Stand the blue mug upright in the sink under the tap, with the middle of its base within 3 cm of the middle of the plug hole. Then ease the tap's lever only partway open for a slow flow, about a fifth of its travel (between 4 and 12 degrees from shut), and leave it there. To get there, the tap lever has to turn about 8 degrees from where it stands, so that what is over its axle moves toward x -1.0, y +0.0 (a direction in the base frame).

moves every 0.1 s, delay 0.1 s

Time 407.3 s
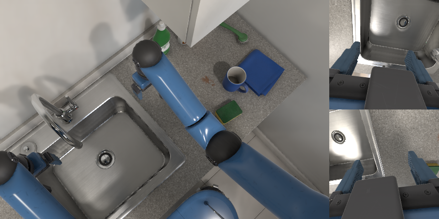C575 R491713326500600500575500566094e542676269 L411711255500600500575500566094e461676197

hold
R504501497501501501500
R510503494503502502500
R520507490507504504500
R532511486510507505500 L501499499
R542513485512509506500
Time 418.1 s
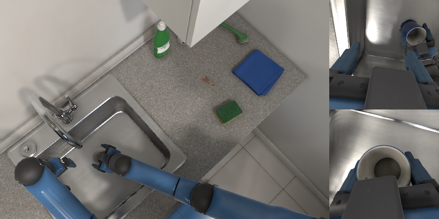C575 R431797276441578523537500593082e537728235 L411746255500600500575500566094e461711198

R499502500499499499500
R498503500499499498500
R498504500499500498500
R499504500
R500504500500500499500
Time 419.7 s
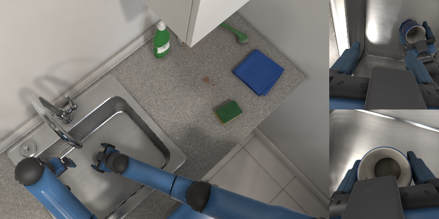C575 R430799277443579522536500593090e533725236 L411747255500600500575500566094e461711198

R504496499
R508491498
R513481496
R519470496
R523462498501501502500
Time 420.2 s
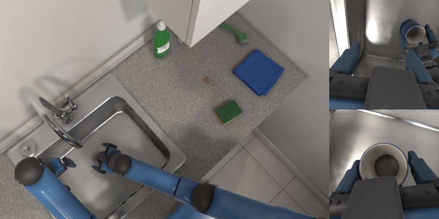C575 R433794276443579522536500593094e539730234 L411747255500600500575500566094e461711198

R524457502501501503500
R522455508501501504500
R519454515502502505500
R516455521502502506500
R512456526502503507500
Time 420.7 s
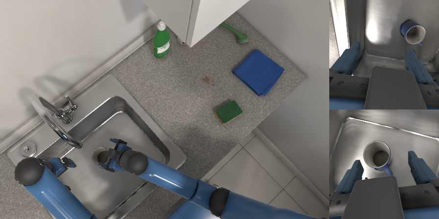C575 R446771278439575525538500593094e553739231 L411746255500600500575500566094e461711198

R507457530503503508500
R502458533503503510500
R495459534503504511500
R487461535504504511500
R478464534505504512500
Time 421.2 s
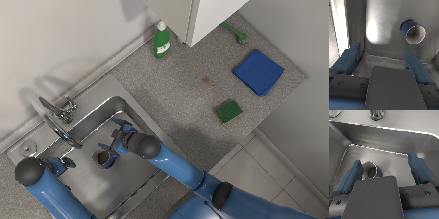C575 R448747295429562532543503590094e554738237 L411746255500600500575500566094e461711198

R471468532505504513500
R469473528504504512500
R470478523503504511500
R476485516502503508500
R483491509502502505500
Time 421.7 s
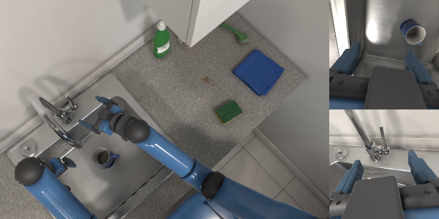C575 R433731312420543542549506587094e544730245 L411747255500600500575500566094e461711197

R491495504501501503500
hold
hold
hold
R500500500
R499501501501500500460
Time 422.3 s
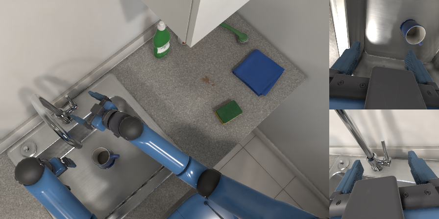C575 R429728314419538544550507586094e541727246 L411747255500600500575500566094e461711197

R496502502501500500460
R491503504500500501460
R485505508
R479509511
R476510513500501500460
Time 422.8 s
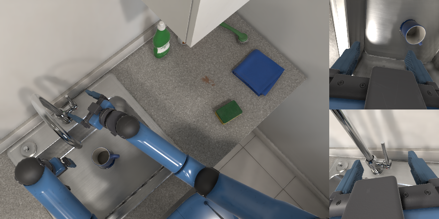C575 R425730317418537544550507586088e538724248 L411746255500600500575500566094e461711198

R476510513500501500466
R478509512
R482508510
R486506507
R489504505
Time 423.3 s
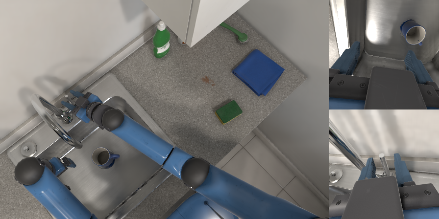C575 R412736324419537545551507586040e527709254 L411747255500600500575500566094e461711198

R493502503
R496501502
hold
hold
hold
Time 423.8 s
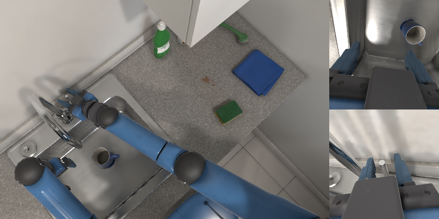C575 R408737326419537545551507586040e522699257 L411747255500600500575500566094e461711197

R500500499500500500460
hold
hold
hold
hold
hold
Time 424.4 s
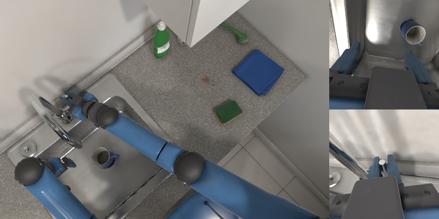C575 R408737326419537545551507586016e522699257 L411747255500600500575500566094e461711198

R501499500501500500500
R501499499502500501500
R502499498502500502500
R503499497504500503500
R504498496505500504500
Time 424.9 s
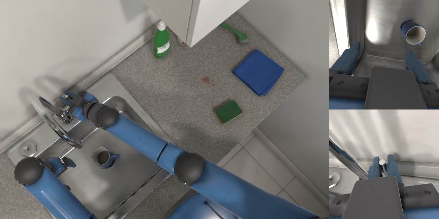C575 R409737325418535546551506586016e523701257 L410747255500600500575500566094e461711198

R504498495505500505500
R504498495505500505500
R504499496504500504500
R504499497503500503500
hold
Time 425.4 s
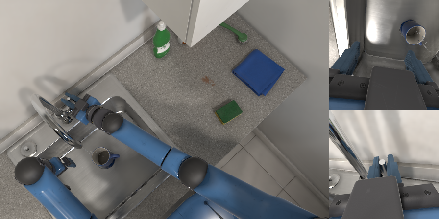C575 R410737324416524548550502586016e526708254 L411747255500600500575500566094e461711198

hold
R501499499
hold
hold
hold
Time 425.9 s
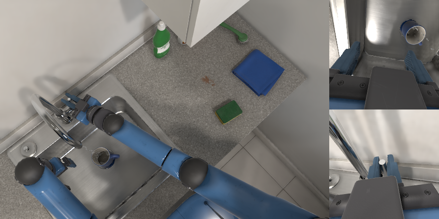C575 R410736324416523549550502586016e527709254 L411747255500600500575500566094e461711197

hold
hold
hold
hold
hold
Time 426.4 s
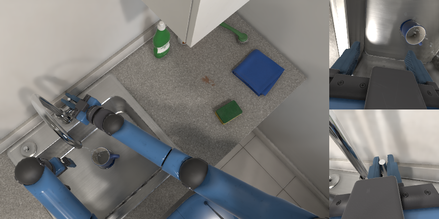C575 R410736324416523549550502586016e527709254 L411747255500600500575500566094e461711198

R501499499500500500526
hold
hold
hold
hold
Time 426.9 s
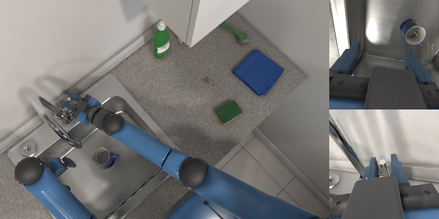C575 R410736323416523549550502586036e527709253 L411747255500600500575500566094e461711198

hold
R501499500
R506498497
R514497493
R524493488
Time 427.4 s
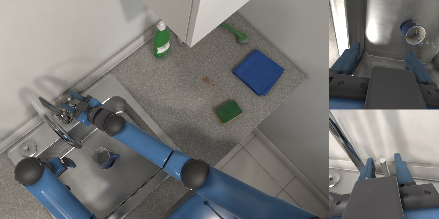C575 R412736322416523549550502586042e528711253 L410747255500600500575500566094e461711198

R533489485
R542486483
R546484484
R545484487
R540485491
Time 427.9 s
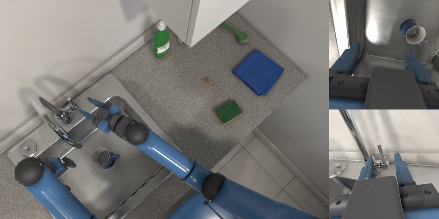C575 R433729314416523549550502586042e546732243 L411746255500600500575500566094e461711198

R529489495
R517493498
R507496500
hold
hold
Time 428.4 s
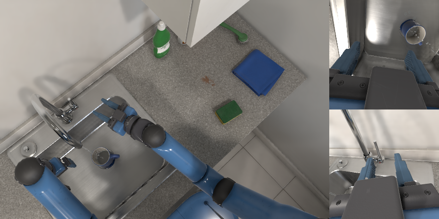C575 R445725312416523549550502586042e555738239 L411747255500600500575500566094e461711198

hold
hold
hold
hold
hold
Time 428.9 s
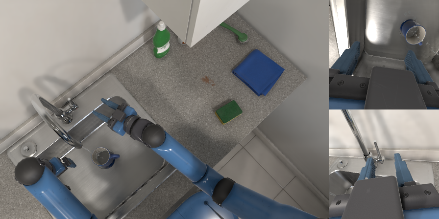C575 R445725312416523549550502586042e555738239 L411747255500600500575500566094e461711198

hold
hold
hold
hold
hold
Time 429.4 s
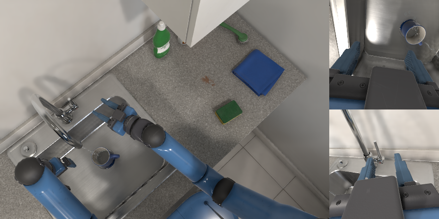C575 R445725312416523549550502586042e555738239 L411747255500600500575500566094e461711198

hold
hold
hold
hold
hold
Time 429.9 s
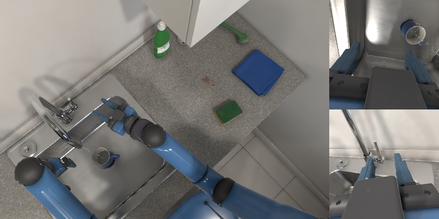C575 R445725312416523549550502586042e555738239 L411747255500600500575500566094e461711198

done
